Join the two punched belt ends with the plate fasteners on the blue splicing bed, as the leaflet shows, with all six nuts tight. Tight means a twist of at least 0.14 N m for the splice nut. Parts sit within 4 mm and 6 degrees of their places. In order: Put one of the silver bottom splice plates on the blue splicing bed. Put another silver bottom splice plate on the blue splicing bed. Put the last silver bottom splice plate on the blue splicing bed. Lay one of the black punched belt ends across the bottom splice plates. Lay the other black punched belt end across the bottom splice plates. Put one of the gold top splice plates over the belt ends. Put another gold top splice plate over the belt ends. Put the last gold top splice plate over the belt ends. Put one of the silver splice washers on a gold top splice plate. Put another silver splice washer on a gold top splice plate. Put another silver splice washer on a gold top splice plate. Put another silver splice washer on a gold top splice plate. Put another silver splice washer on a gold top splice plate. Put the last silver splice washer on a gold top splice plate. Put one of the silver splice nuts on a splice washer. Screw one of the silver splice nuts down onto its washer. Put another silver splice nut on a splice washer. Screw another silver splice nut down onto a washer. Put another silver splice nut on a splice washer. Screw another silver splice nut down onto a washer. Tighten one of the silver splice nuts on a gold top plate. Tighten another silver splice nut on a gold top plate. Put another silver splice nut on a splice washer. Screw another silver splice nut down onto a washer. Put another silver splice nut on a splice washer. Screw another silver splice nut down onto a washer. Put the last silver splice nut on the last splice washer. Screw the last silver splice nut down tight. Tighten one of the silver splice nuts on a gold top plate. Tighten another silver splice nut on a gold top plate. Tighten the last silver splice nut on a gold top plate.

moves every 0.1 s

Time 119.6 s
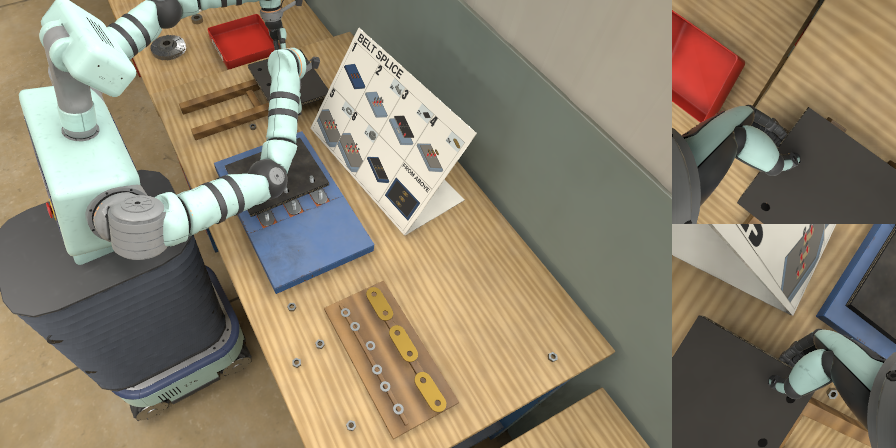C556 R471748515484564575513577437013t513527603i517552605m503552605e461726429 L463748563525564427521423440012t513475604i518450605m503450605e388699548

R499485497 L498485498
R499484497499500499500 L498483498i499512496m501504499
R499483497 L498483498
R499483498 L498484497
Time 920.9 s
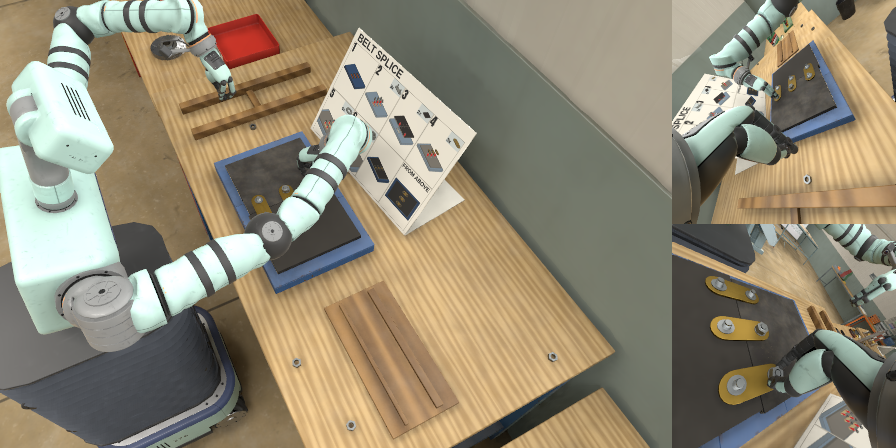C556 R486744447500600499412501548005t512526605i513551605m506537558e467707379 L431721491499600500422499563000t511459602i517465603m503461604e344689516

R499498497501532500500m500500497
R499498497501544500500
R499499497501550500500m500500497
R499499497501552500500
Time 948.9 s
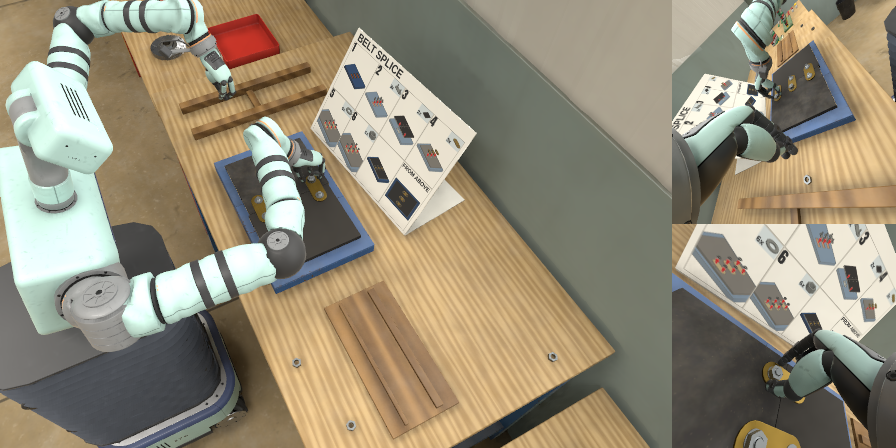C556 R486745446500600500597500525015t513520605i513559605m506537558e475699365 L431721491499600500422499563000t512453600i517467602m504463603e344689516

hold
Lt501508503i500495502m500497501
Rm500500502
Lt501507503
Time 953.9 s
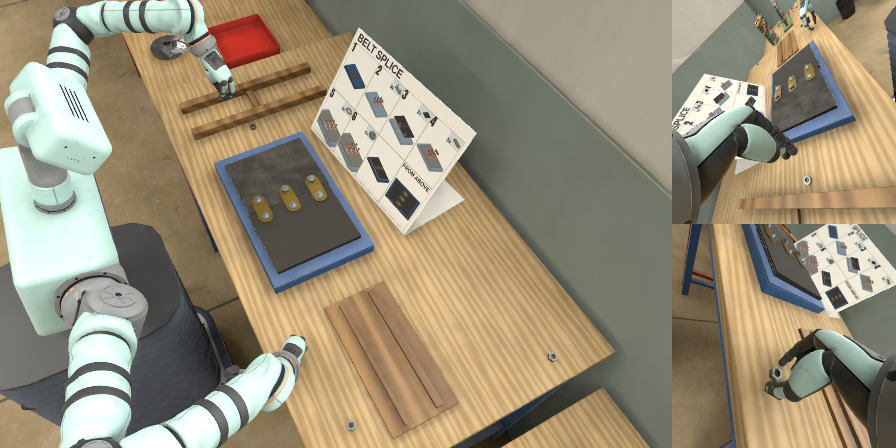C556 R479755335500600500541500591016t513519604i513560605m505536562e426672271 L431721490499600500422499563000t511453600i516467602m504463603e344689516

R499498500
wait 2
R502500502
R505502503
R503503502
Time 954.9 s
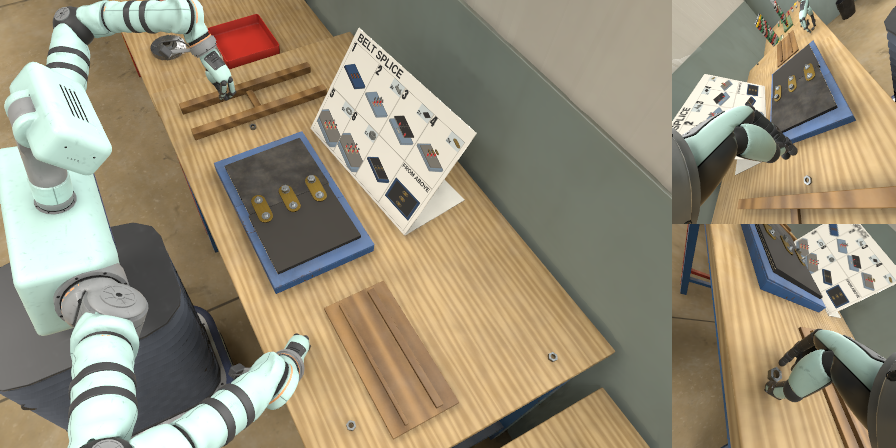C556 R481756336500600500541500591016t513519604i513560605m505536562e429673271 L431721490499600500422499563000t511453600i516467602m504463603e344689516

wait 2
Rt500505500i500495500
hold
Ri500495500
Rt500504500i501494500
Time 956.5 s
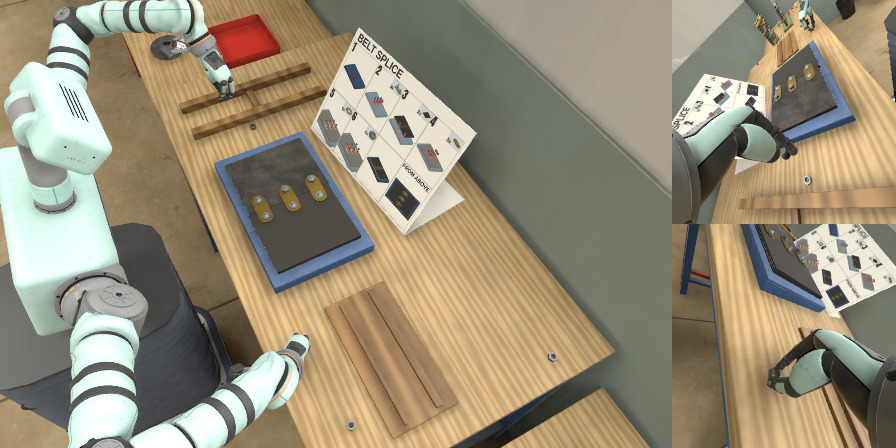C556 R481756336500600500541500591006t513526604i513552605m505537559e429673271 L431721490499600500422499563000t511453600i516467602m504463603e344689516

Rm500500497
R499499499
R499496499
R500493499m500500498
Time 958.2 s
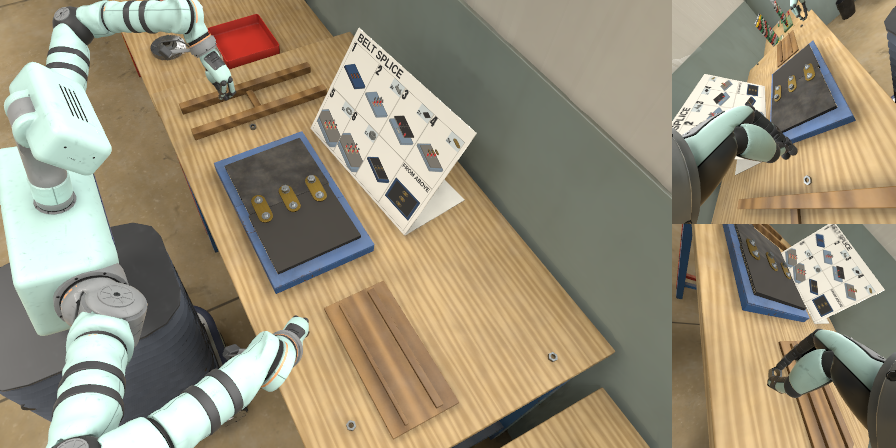C556 R481740338500600499543501590006t513526604i513551605m505537555e423669271 L431721490499600500422499563000t511453600i516467602m504463603e344689516

R503492537501502500500
R504497542
R503499543501501500500
R504500542501502499500
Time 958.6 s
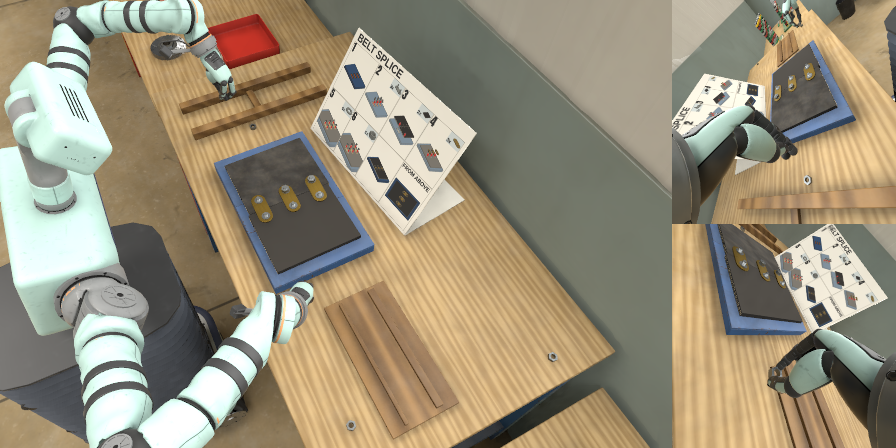C556 R483736357499600499545501589006t513526604i513551605m505537555e438676274 L431721490499600500422499563000t511453600i516467602m504463603e344689516

R504499542500502499500
R504498542
R503497541501502500500e541527528
R502497542
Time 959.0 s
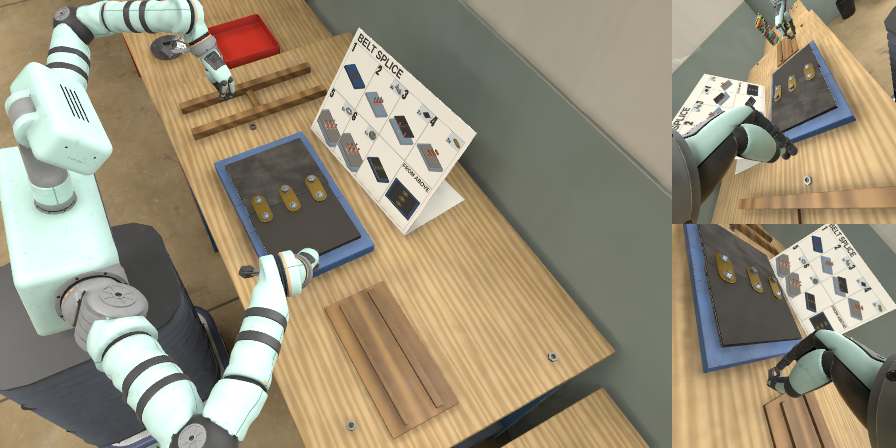C556 R485736375499600499547501588006t513526604i513551605m505537555e457689284 L431721490499600500422499563000t511453600i516467602m504463603e344689516

R503498542501502499500
R503499542
R502500542500501499500
R502499543500502499500
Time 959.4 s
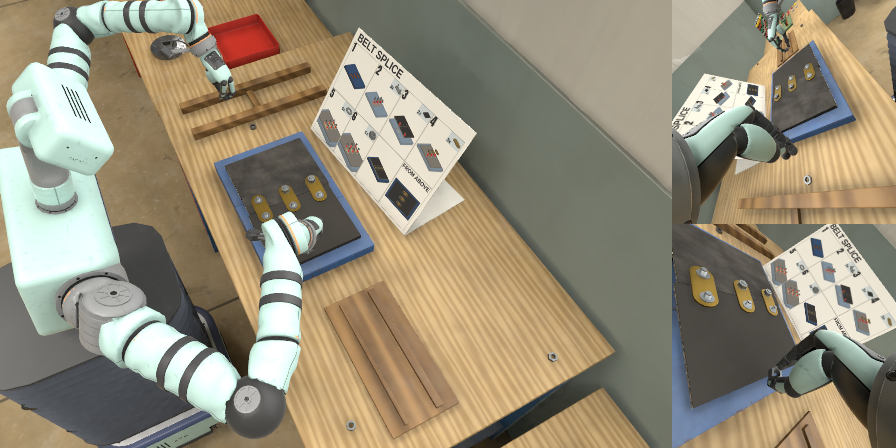C556 R487736395500600499549501587005t513526604i513551605m505537555e471697301 L431721490499600500422499563000t511453600i516467602m504463603e344689516

R503499542
R503499541501501500500
R504499540501502500500
R504499540
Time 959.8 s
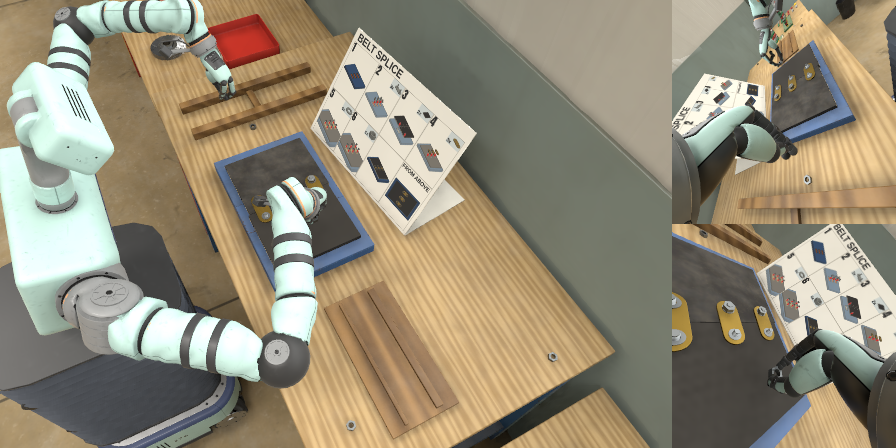C556 R489736414499600499552501585005t513526604i513551605m505537555e479700320 L431721491499600500422499563000t511453600i516467602m504463603e344689516

R503499539501501499500
R503500536501502499500
R503501532
R503504525500501499500
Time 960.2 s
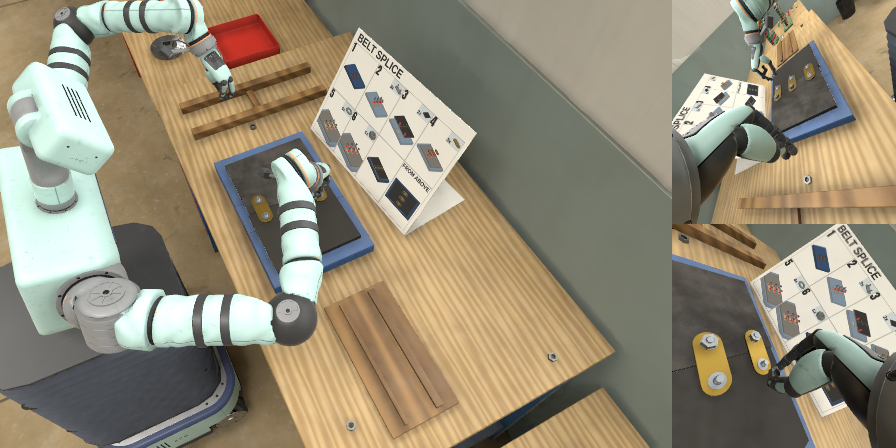C556 R490736431500600500554500584005t513526604i513551605m505537555e481701337 L431721491499600500422499563000t511453600i516467602m504463603e344689516

R502507517
R501508509
R500508502
R500504498501501500500
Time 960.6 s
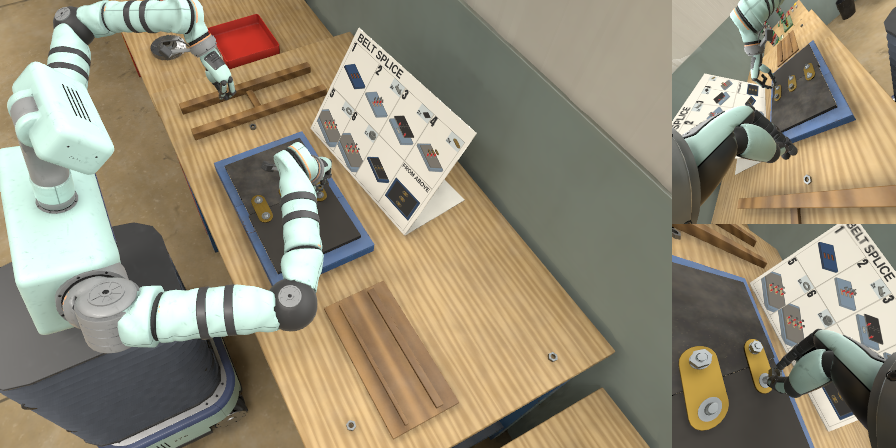C556 R491740436500600499554500584005t513526604i513551605m505537555e480704342 L431721491499600500422499563000t511453600i516467602m504463603e344689516

hold
hold
R500499499
hold
R499499498
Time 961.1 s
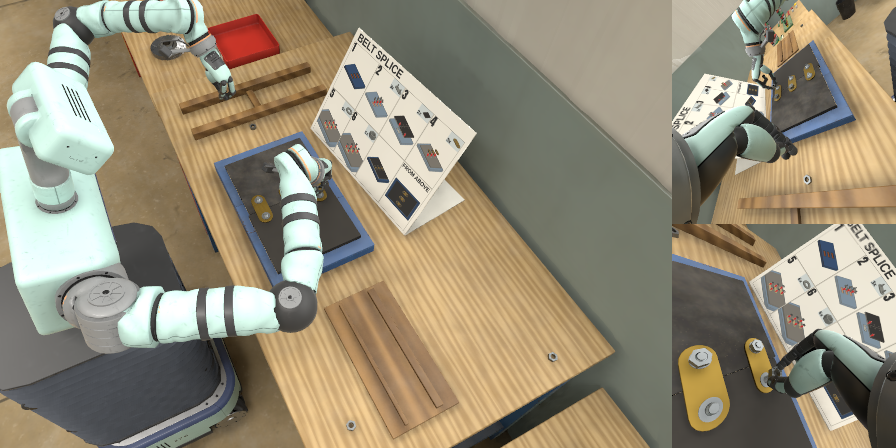C556 R491741436500600500555500584005t513526604i513551605m505537555e480704342 L431721491499600500422499563000t511453600i516467602m504463603e344689516

R499500497
R499500496
R498500497
R498500498
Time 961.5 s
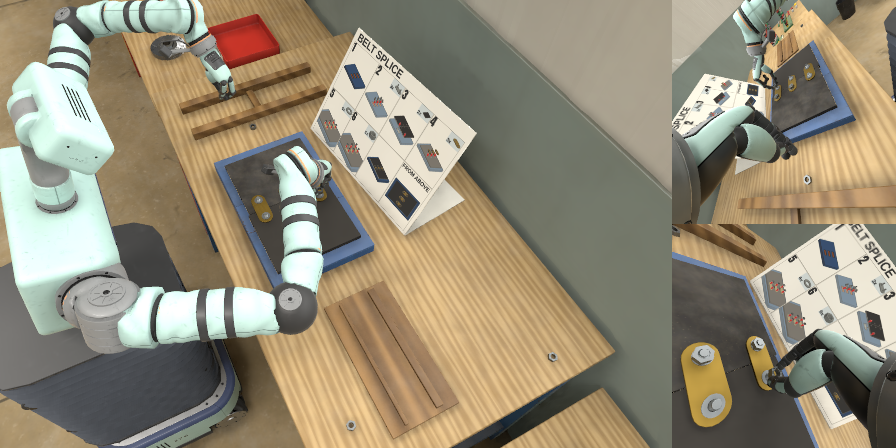C556 R491741435500600500555500583005t513526604i513551605m505537555e480704341 L431721491499600500422499563000t511453600i516467602m504463603e344689516

R499500498
R499500498
R499501499
Rt500507498i501493499
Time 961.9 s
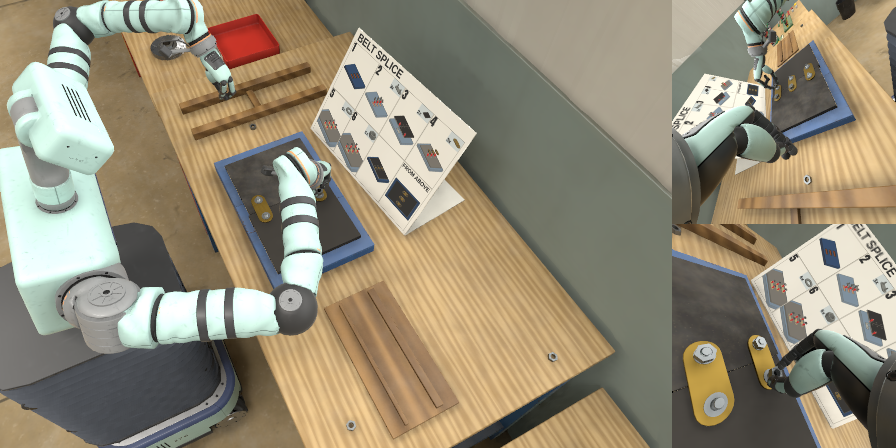C556 R491742435500600500555500584005t513526604i513551605m505537555e480705341 L431721491499600500422499563000t511453600i516467602m504463603e344689516

R499500498
R499500498
R499500498
hold
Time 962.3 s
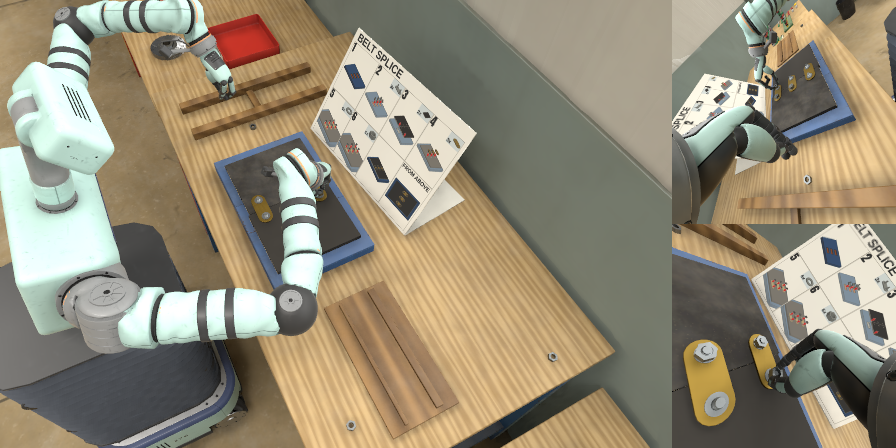C556 R491743435500600500555500584005t513527604i513552606m505537554e480705341 L431721491499600500422499563000t511453600i516467602m504463603e344689516

hold
R499500499500508500500t501508498i502490497
R499500499500517500500t501510497i502488496m500501499
R499499499500524500500
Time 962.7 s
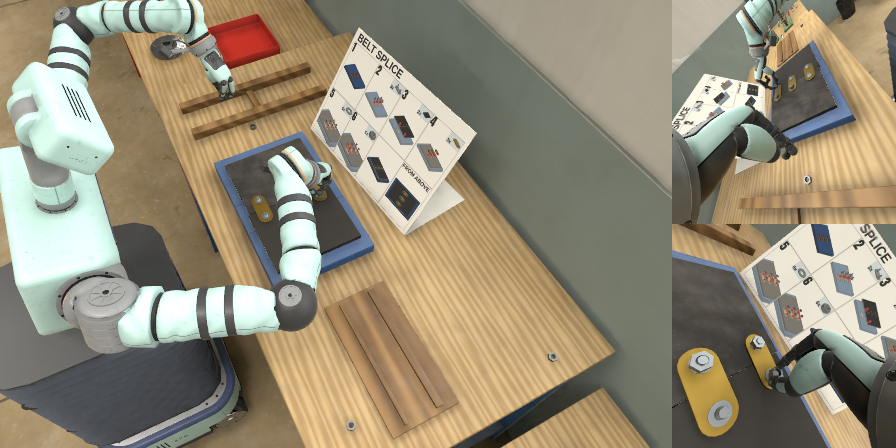C556 R491743435500600500569500573005t512527604i513552606m505537554e480704342 L431721491499600500422499563000t511453600i516467602m504463603e344689516

R499499499500531500500m500501499
R499499499500534500500t502510497m500500499
R499499499500534500500
R499499498500534499500
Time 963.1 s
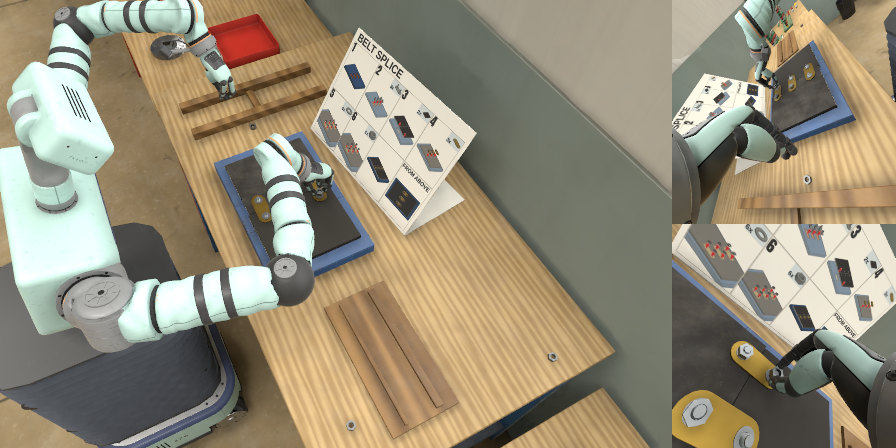C556 R491743435500600500595500531005t512527604i513552606m505538553e479698352 L431721491499600500422499563000t511453600i516467602m504463603e344689516

R499499498500534499500
R498499499500534500500
R499499499500533500500
R499499499499528500500
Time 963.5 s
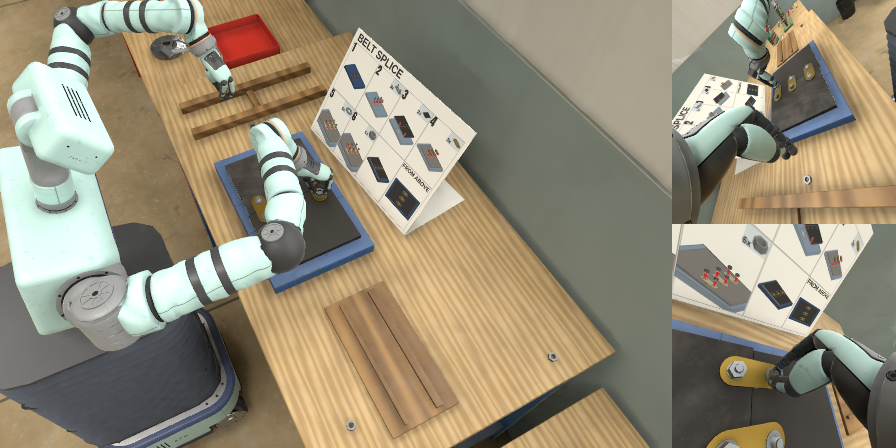C556 R491743435500600500599500487005t512528604i513552606m505538553e475691364 L431721491499600500422499563000t511453600i516467602m504463603e344689516

R498498498499521500500
R498499498500512500500
hold
hold
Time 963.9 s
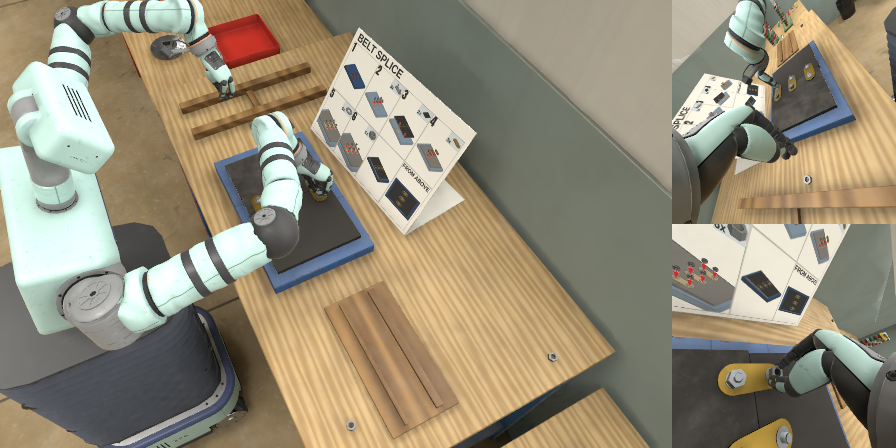C556 R491743435500600500594500467005t513528604i513552606m505538553e472687369 L431721491499600500422499563000t511453600i516467602m504463603e344689516

hold
Rt501508498i501491497
Rt500503499i500497499
Rt500499500i500501500
R499499498i500501500
Rt500498500i500501500
Rt500497500i500502500
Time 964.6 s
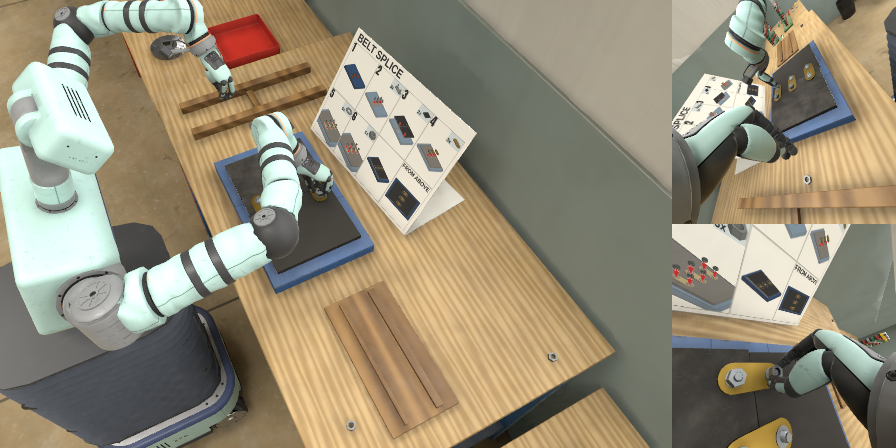C556 R491743435500600500594500467007t513526604i513554606m505538553e472687369 L431721491499600500422499563000t511453600i516467602m504463603e344689516

Rt500494500i500506499m500500501
Rt500492500i500508499m500500502
Rt500494500i500505499m500498506
Ri500502500m500498506
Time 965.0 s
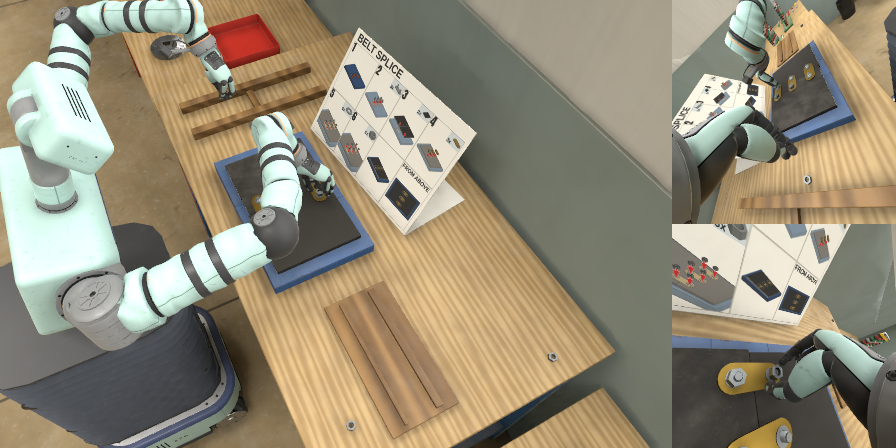C556 R491743435500600500594500467018t513519604i513561605m505537555e472687369 L431721491499600500422499563000t511453600i516467602m504463603e344689516

R499498499500498500500m500499506
R499498499500488500500m500501504
R499499499500476500500
R500499498500463500500
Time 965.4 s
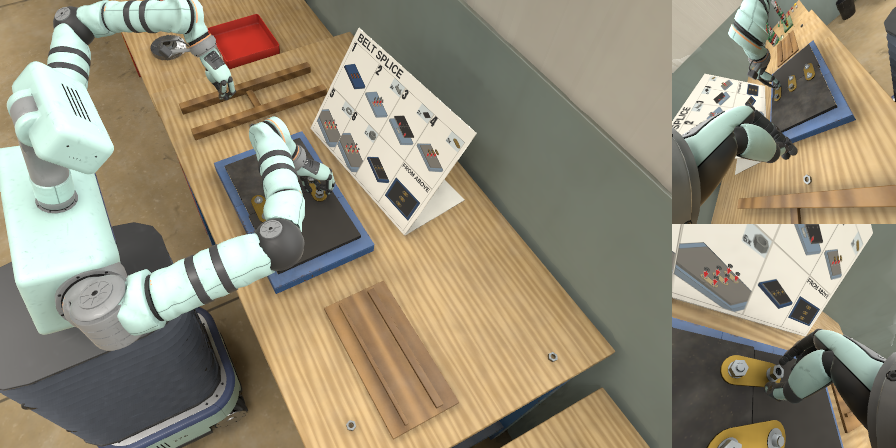C556 R490743435500600499600500493019t513518604i513561605m505537562e475690364 L431721491499600500422499563000t511453600i516467602m504463603e344689516

R500499498501453500500m500500501
R500499498501449500500
R499499498500449500500
R499498499500449500500
